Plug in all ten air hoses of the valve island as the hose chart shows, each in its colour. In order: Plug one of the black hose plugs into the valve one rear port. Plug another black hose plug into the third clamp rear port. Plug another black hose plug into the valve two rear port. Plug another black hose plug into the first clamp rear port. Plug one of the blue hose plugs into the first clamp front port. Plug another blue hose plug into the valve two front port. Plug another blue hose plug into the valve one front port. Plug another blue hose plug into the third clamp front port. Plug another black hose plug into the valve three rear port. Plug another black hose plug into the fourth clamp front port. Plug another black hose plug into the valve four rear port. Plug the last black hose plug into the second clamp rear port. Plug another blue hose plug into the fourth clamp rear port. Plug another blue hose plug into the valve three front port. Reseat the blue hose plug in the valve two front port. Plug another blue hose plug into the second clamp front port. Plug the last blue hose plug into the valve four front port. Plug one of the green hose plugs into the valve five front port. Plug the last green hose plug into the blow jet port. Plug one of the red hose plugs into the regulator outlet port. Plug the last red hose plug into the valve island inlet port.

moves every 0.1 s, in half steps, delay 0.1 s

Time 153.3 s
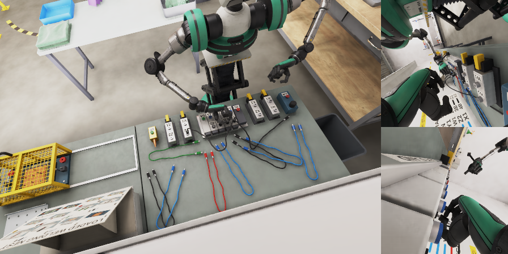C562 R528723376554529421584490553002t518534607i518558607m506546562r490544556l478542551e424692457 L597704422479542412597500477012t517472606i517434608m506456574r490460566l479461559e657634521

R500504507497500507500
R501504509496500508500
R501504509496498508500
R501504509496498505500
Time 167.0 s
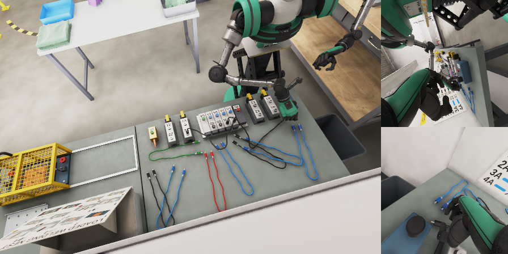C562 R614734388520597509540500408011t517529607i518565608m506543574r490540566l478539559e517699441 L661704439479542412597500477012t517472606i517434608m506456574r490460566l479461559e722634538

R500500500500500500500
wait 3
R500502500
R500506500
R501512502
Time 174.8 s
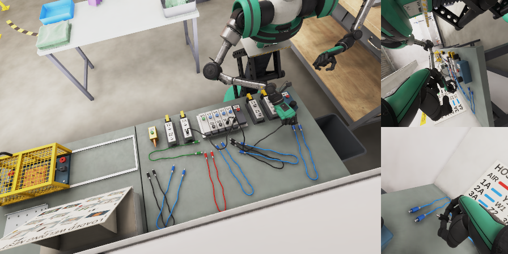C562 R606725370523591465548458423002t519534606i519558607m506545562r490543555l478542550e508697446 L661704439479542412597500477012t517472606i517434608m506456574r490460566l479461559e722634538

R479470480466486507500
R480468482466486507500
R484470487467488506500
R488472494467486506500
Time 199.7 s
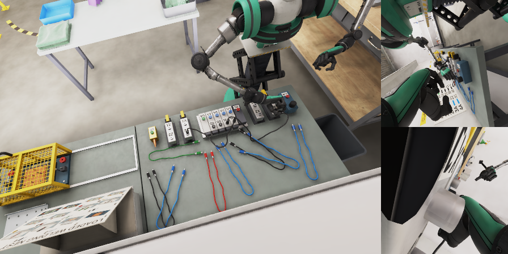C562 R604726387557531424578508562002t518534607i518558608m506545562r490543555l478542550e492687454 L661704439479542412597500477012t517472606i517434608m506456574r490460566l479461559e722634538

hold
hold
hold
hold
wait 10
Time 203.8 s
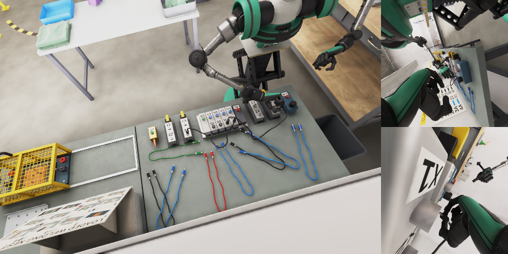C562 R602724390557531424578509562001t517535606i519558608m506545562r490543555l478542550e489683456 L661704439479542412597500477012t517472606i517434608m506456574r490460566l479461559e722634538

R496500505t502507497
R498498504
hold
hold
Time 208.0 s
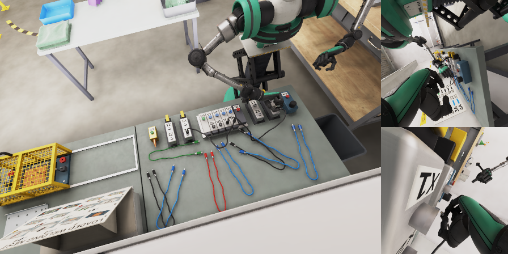C562 R601723391557531424578508562002t517534607i519558608m506546562r490543555l478542550e488683457 L661704439479542412597500477012t517472606i517434608m506456574r490460566l479461559e722634538

hold
hold
hold
hold
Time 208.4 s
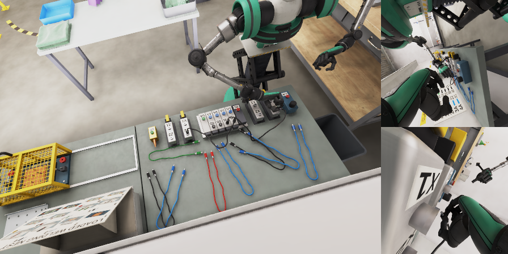C562 R601723391557531424578508562002t517534607i519558608m506546562r490543555l478542550e488683457 L661704439479542412597500477012t517472606i517434608m506456574r490460566l479461559e722634538

hold
hold
hold
hold
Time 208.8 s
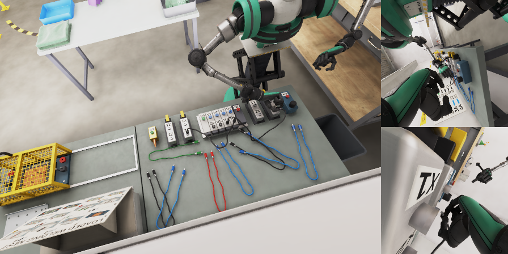C562 R601723391557531424578508562002t517534607i519558608m506546562r490543555l478542550e488683457 L661704439479542412597500477012t517472606i517434608m506456574r490460566l479461559e722634538

hold
hold
hold
R502500496500498500500
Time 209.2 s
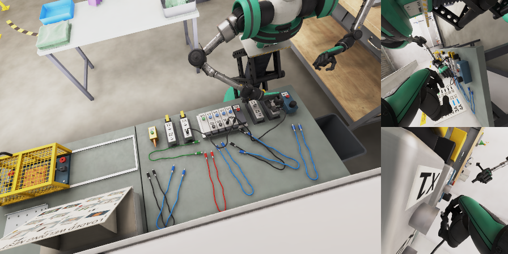C562 R601723391557531424578508562003t517534607i519558608m506546562r490543555l478542550e488683457 L661704439479542412597500477012t517472606i517434608m506456574r490460566l479461559e722634538

R504500492t501508496
R506498491500496500500
R506498491500496500500
R508498490500496500500
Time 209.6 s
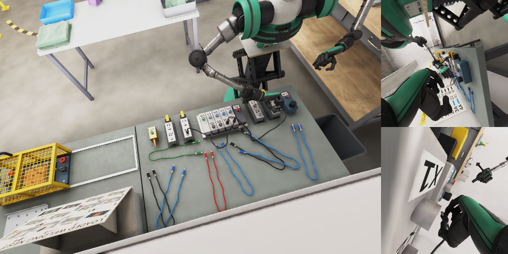C562 R602723390559531425577508564003t518534607i519558608m506546562r490543555l478542550e490684456 L661704439479542412597500477012t517472606i517434608m506456574r490460566l479461559e722634538

R508500490500496500500
R508500490500496500500
R506504491500496500500
R507504493
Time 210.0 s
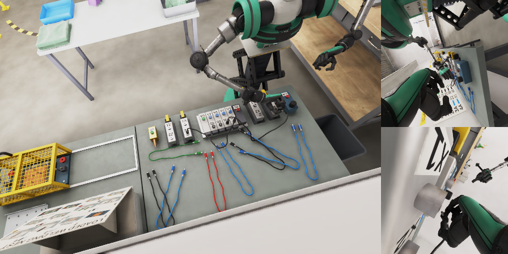C562 R604723388561531427575508565003t518534607i519558608m506546562r490543555l478542550e492686454 L661704439479542412597500477012t517472606i517434608m506456574r490460566l479461559e722634538

R505506494
R502510496
R500510500
R498510501
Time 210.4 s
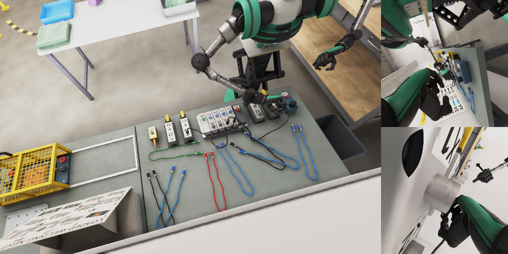C562 R604725387561531427575508566002t518534607i519558608m506546562r490543555l478542550e493687454 L661704439479542412597500477012t517472606i517434608m506456574r490460566l479461559e722634538

hold
hold
R500500500
hold
hold
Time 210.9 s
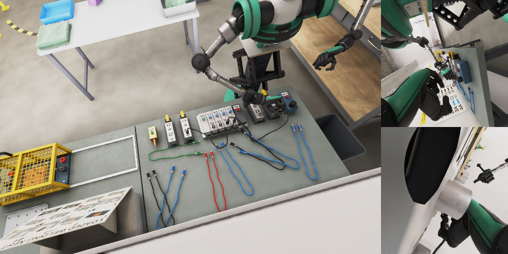C562 R604726387561531427575508566002t518534607i519558608m506546562r490543555l478542550e493688454 L661704439479542412597500477012t517472606i517434608m506456574r490460566l479461559e722634538

hold
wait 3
R499500503
R498500504
R497500507t501508497
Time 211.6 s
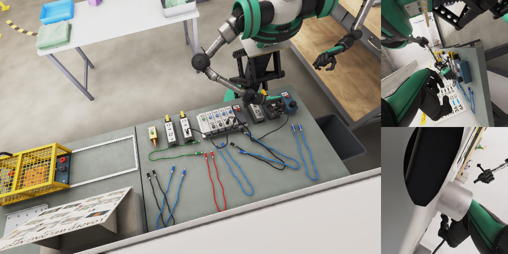C562 R604726387561531427575508566002t518534607i519558608m506546562r490543555l478542550e493688455 L661704439479542412597500477012t517472606i517434608m506456574r490460566l479461559e722634538

R496500508
R494498509
R494496509t502510496
R495494511t502512494i502489493
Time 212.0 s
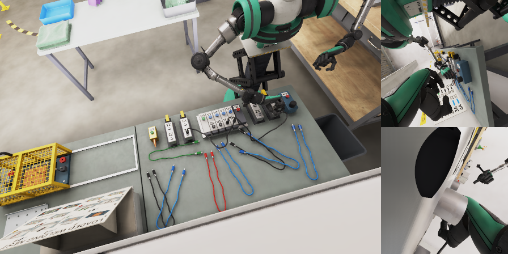C562 R603726388561531427575508566003t518534607i519557608m506546562r490543555l478542550e492687455 L662704439479542412597500477012t517472606i517434608m506456574r490460566l479461559e722634538

R495496511t502513493i502488492
R494496512t502515492i502486491
R492496510t502511495i502490494
R494496509t501508497i501491495
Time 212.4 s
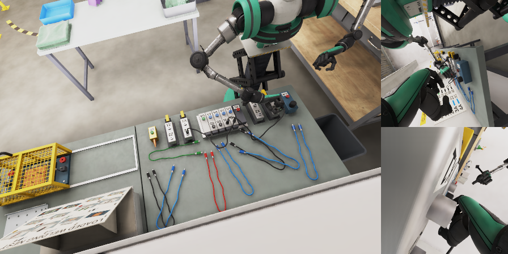C562 R602725390561531427575508566000t518537605i522555607m506546562r490543555l478542550e491686456 L661704439479542412597500477012t517472606i517434608m506456574r490460566l479461559e722634538

R496498508t502509496i499490493
R493502507t502510494i497488490
R495500506t503512493i500487490
Rt503514492i502486490
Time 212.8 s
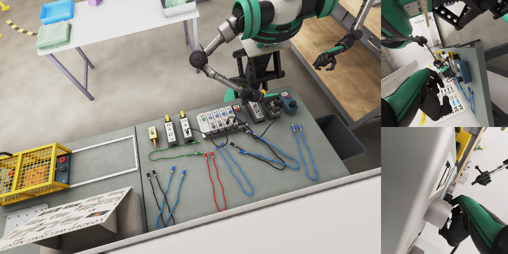C562 R601725391561530427575508566000t518537606i520555607m506546562r490543555l478542550e490685457 L661704439479542412597500477012t517472606i517434608m506456574r490460566l479461559e722634538

hold
Ri503487491
hold
hold
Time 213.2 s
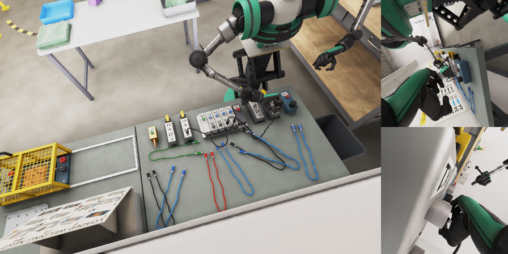C562 R601725391561530427575509566000t518537606i519554607m506546562r490543555l478542550e490685457 L661704439479542412597500477012t517472606i517434608m506456574r490460566l479461559e722634538

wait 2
R499494506
R499490506
R498490504
R498492504
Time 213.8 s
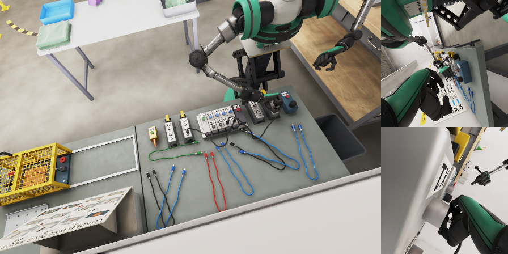C562 R601724391561530427575508566000t519537606i519555608m506546562r490543555l478542550e489684457 L662704438479542412597500477012t517472606i517434608m506456574r490460566l479461559e722634538

hold
R499496503
hold
hold
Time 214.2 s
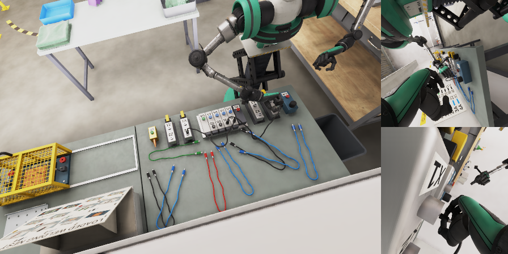C562 R601724391561530427575508566000t520537606i519555608m506546562r490543555l478542550e489684457 L661704439479542412597500477012t517472606i517434608m506456574r490460566l479461559e722634538

hold
hold
hold
hold
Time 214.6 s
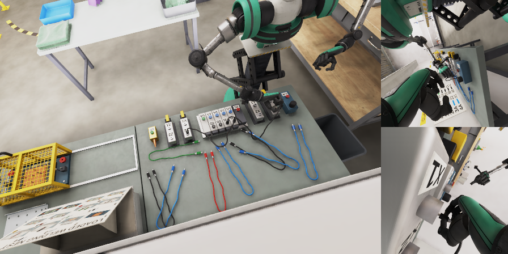C562 R601724391561530427575508566000t520537606i519555608m506546562r490543555l478542550e489684457 L661704439479542412597500477012t517472606i517434608m506456574r490460566l479461559e722634538

hold
hold
R499498503t499509495i502490493
Rt499507496i502492494
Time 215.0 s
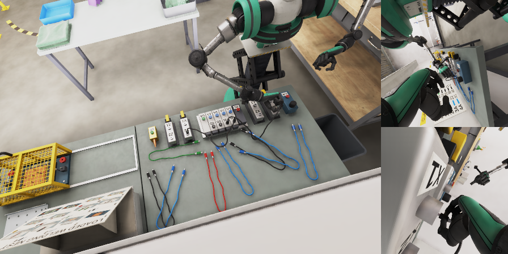C562 R601724391561531427575508566000t520537606i519555608m506546562r490543555l478542550e489684457 L661704439479542412597500477012t517472606i517434608m506456574r490460566l479461559e722634538

Rt499505498i501493495
Rt499507497i499490493
Rt500509495i501489492
Rt499505497i501494495
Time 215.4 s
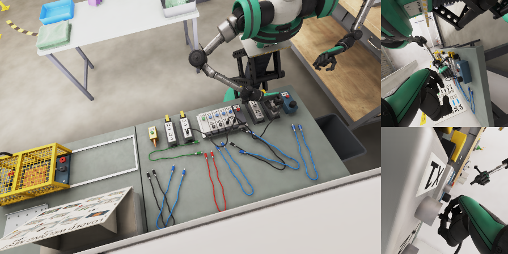C562 R601723391561531427575508566000t520536606i519555608m506546562r490543555l478542550e489684457 L661704439479542412597500477012t517472606i517434608m506456574r490460566l479461559e722634538

Rt500507496i502492494
Rt499509496i502491494
Rt499507497i502492495
hold
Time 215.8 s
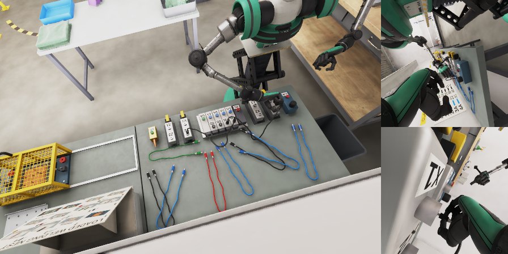C562 R601723391561531427575508566000t520536606i519556607m506546562r490543555l478542550e489684457 L662704439479542412597500477012t517472606i517434608m506456574r490460566l479461559e722634538

hold
Rt500510495i502490493
Rt500509496i501490494
Rt500510495i499490493
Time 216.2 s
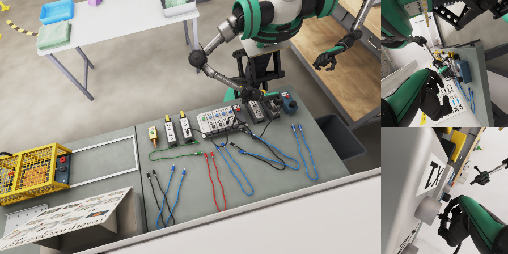C562 R601723391561530427575508566000t519536606i524555608m506546562r490543555l478542550e489684457 L661704439479542412597500477012t517472606i517434608m506456574r490460566l479461559e722634538

Rt501509495
Rt502506497i500493496
hold
hold
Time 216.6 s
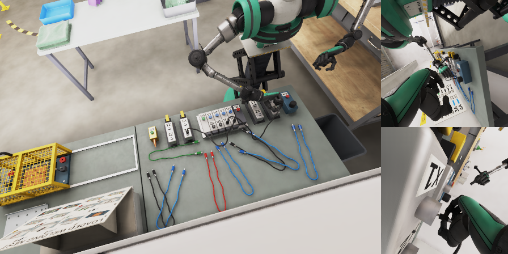C562 R601723391561531427575508566001t519535606i519556607m506546562r490543555l478542550e489684457 L661704439479542412597500477012t517472606i517434608m506456574r490460566l479461559e722634538

hold
Rt499508496
hold
hold
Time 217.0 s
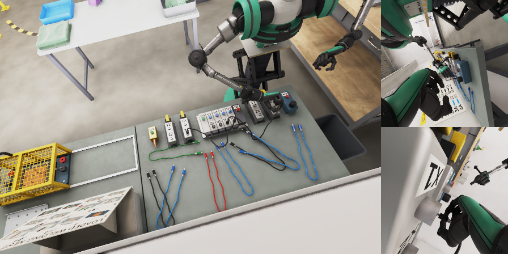C562 R601723392561531427575508566001t520535607i519556607m506546562r490543555l478542550e489684457 L661704439479542412597500477012t517472606i517434608m506456574r490460566l479461559e722634538

hold
hold
hold
hold
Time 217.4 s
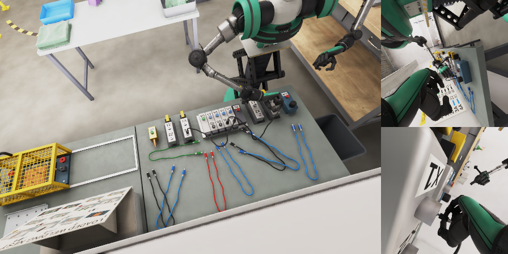C562 R601723392561531427575508566001t519535607i519557608m506546562r490543555l478542550e489684457 L661704439479542412597500477012t517472606i517434608m506456574r490460566l479461559e722634538

hold
hold
hold
hold
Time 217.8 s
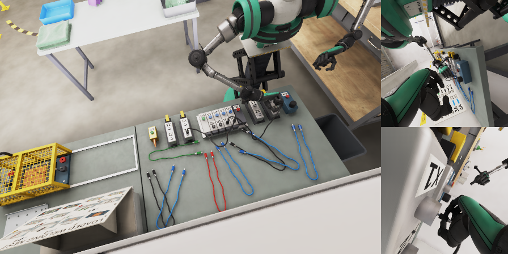C562 R601723391561531427575508566002t519534607i518557608m506546562r490543555l478542550e489684457 L661704439479542412597500477012t517472606i517434608m506456574r490460566l479461559e722634538

hold
hold
hold
hold
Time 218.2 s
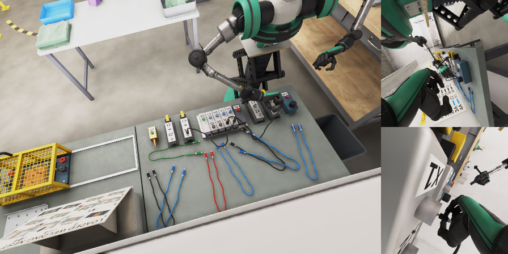C562 R601723391561531427575508566002t519534607i518557608m506546562r490543555l478542550e489684457 L661704439479542412597500477012t517472606i517434608m506456574r490460566l479461559e722634538

hold
hold
hold
hold
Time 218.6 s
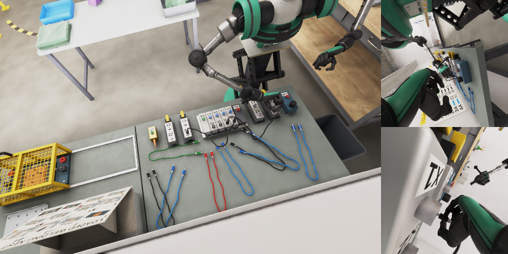C562 R601723391561531427575508566002t519534607i518557608m506546562r490543555l478542550e489684457 L661704439479542412597500477012t517472606i517434608m506456574r490460566l479461559e722634538

hold
hold
R500498500
R502494499
